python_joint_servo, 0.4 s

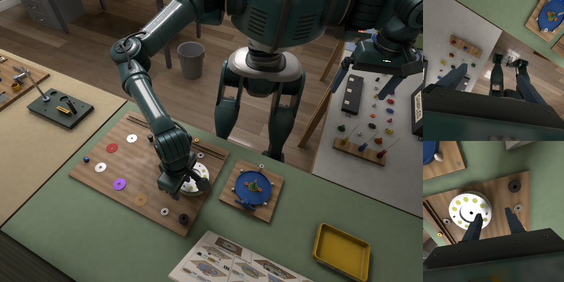R joints 72 33 -79 76 -105 87 -34, 546 -197 72, 0 0 -100, 97 -26 0, 50. L joints 98 65 -72 139 -68 103 -102, 279 221 276, 0 0 -100, 0 -100 0, 110. Torso joints 404. Base. Camera 802 -73 681, -58 -10 -81, -19 98 2
right.servo_j([1.256, 0.575, -1.378, 1.319, -1.830, 1.522, -0.586])
right.gripper.move(0.050)
left.servo_j([1.719, 1.127, -1.264, 2.425, -1.190, 1.804, -1.788])
left.gripper.move(0.110)
torso.move(0.404)
base.move(0.000, 0.000, 0.000)

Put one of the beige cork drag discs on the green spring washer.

right.servo_j([1.262, 0.646, -1.361, 1.070, -1.799, 1.470, -0.900])
